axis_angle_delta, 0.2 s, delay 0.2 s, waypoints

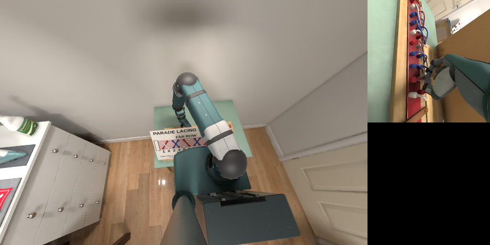R 377 122 50, -27 26 -93, -69 -72 0, 0, tips 18 41 106, 23 49 107, 6 43 71. Base. Head -6 63. Camera 3 167 965, 45 -4 -89, -10 -100 0

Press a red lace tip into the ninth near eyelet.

position: 0.0 0.0 -0.6; rotation: 0.86 0.38 0.33 0.6; gripper: 0.1; thumb: 0.1 0.6 -0.4; index: -0.2 -0.5 -0.3; middle: 0.0 0.0 -0.5
base: 0.0 0.0 0.0
